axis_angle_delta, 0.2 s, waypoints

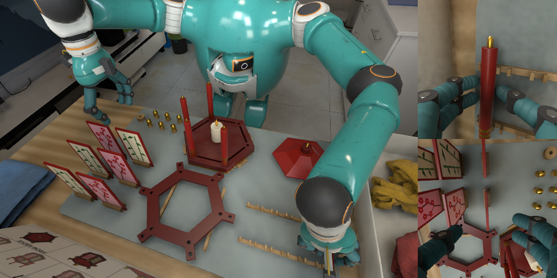R 552 -177 1020, 0 0 -100, -100 0 0, 60, tips 0 -39 145, 12 38 147, -12 38 147. L 656 360 818, -5 34 -94, 0 -94 -34, 21, tips 0 19 145, 12 -18 147, -12 -18 146. Base. Camera 848 190 1340, -62 -27 -74, -33 94 -7

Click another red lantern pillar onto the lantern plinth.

right position: 0.0 0.0 0.0; gripper: 6.0; thumb: 0.0 0.0 0.0; index: 0.0 0.0 0.0; middle: 0.0 0.0 0.0
left position: 0.0 0.1 -0.2; gripper: 2.1; thumb: 0.0 0.0 0.0; index: 0.0 -0.1 0.0; middle: 0.0 -0.1 0.0
base: 0.0 0.0 0.0
